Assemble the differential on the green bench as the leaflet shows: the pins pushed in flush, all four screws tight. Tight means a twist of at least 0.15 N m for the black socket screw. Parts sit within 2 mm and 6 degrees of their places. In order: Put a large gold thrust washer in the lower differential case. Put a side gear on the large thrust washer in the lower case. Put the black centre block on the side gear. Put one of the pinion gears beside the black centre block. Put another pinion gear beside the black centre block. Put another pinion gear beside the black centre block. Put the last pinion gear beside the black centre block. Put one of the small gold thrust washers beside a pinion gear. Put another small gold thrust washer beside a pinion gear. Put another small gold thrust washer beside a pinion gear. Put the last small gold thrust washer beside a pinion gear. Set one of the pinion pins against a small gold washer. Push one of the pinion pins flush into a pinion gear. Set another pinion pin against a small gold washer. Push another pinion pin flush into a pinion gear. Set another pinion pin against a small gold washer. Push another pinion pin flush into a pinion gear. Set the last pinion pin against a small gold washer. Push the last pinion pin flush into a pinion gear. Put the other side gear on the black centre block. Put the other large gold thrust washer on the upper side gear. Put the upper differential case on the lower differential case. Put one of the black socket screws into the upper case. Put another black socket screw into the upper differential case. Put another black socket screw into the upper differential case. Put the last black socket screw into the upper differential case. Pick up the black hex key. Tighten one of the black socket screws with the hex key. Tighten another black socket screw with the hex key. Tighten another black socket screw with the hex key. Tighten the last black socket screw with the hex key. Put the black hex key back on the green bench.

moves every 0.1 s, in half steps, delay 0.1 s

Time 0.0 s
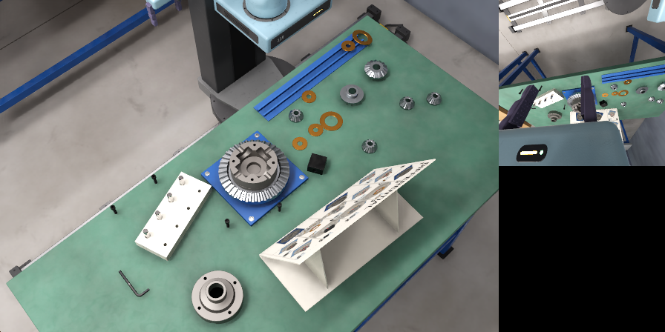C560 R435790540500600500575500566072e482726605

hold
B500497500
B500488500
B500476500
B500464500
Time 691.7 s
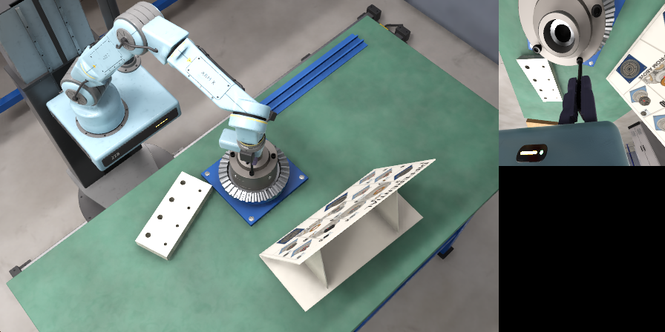C560 R486816431500600499599500484005e423744479

R498500502500426500500e496498498
R498500502500434500500
R500500504500450500500
R500500502500466500500
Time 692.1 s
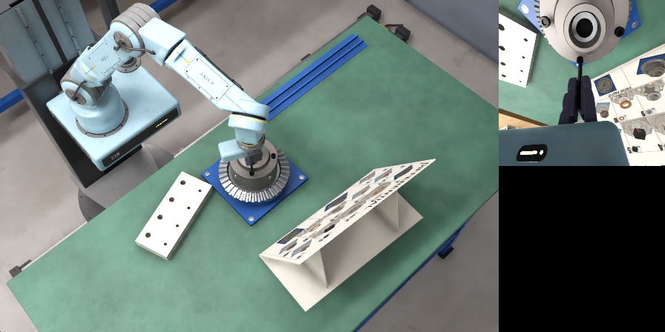C560 R486816432500600500593500537005e422744478

R500500500500482500500
hold
hold
hold
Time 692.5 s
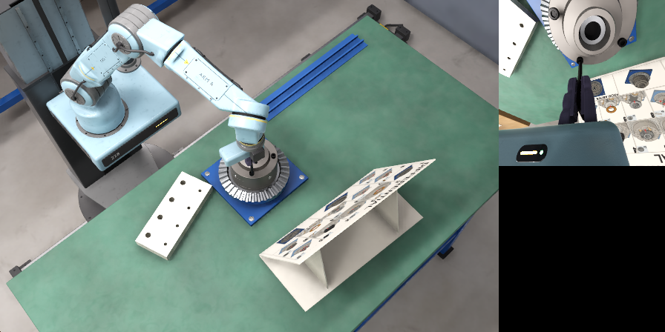C560 R486816432500600500588500547005e421744478

R500500502
R498500502
R498502502
R500504500
R502504500
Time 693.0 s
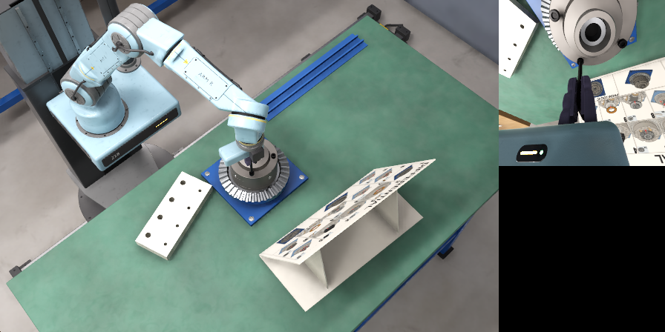C560 R485817432500600500588500547005e421744478

hold
R500502500
R500504500
hold
R500500500
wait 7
R500502500
R500504500
hold
hold
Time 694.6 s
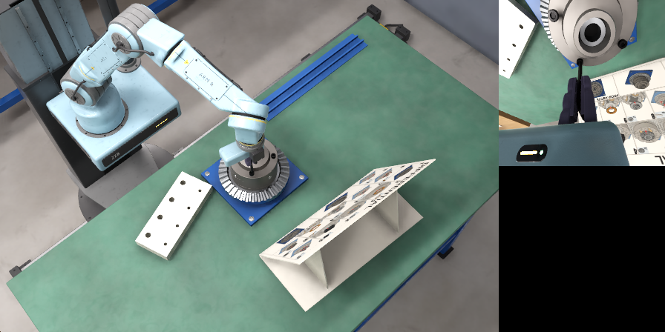C560 R485817432500600500588500547005e421744478

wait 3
R502504498
R500504498
R498504498
R496504500
R498502502
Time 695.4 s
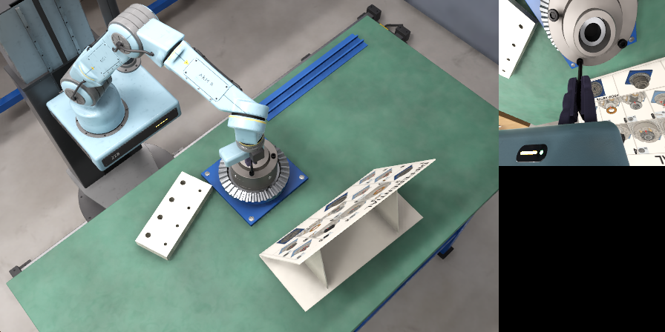C560 R485817432501600500588499547005e421744478

hold
R500504502
R502504504
hold
